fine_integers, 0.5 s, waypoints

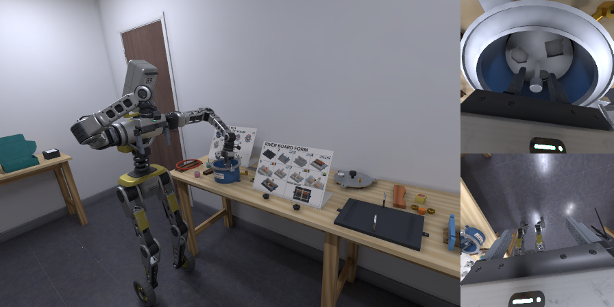R 499 -199 437, 0 0 -100, 0 -100 0, 110. L 313 415 80, -11 -17 -98, 88 -48 -2, 45. Base. Camera 1325 -703 699, -62 71 -33, 77 63 -9
49888,-19924,43696,31411,6,0,11000,31270,41456,8048,26065,15561,-2860,4521,0,0,0

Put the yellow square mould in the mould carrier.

49889,-19949,43704,31411,5,0,11000,31394,41492,10126,26064,15644,-2876,7951,20,8,-4
